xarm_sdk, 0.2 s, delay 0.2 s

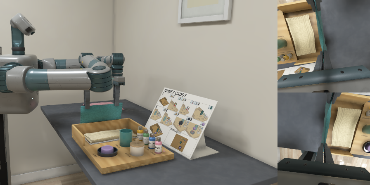R 411 -26 970, 0 0 -100, 36 -93 0, 4. L 575 37 970, -1 1 -100, -36 93 1, 4. Base. Camera 510 -1496 1324, 12 98 -18, 99 -12 3
right.set_servo_cartesian([410.7, -26.1, 969.6, -179.9, -0.1, 21.0])
right.set_gripper_position(30)
left.set_servo_cartesian([574.9, 36.8, 970.1, 179.5, -0.1, -159.1])
left.set_gripper_position(29)
base.move(0.0, 0.0, 0.0)

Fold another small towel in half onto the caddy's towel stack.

right.set_servo_cartesian([431.4, -76.5, 945.0, -177.9, 0.1, 20.8])
right.set_gripper_position(0)
left.set_servo_cartesian([594.9, -14.4, 945.6, 177.8, 0.0, -159.3])
left.set_gripper_position(0)
base.move(-0.1, 0.0, 0.0)
